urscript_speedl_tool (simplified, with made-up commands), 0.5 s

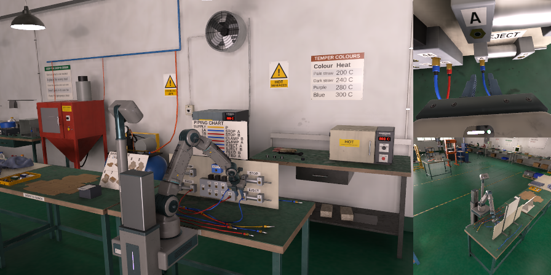R 190 708 2105, 26 86 44, 87 0 -50, 27. Base. Camera 1625, 0 16 99, 100 3 0

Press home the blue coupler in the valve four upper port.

speedl(in_tool([0.046, -0.090, -0.111, 0.00, 0.00, 0.00]), a=5)
rq_move(200)
set_base([0.000, 0.000, 0.000])
